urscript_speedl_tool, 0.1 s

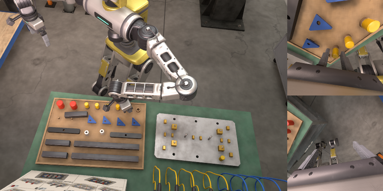R -461 806 804, 0 100 0, -75 0 66, 110. L -23 987 527, 24 97 11, -42 0 91, 35. Base. Camera 1032, 5 85 52, 100 -6 0

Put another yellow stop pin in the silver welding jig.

speedl(in_tool([0.000, 0.000, 0.000, 0.00, 0.00, 0.00]), a=5) # right
rq_move(0) # right
speedl(in_tool([0.000, 0.000, 0.000, 0.00, 0.00, 0.00]), a=5) # left
rq_move(255) # left
set_base([0.000, 0.000, 0.00])
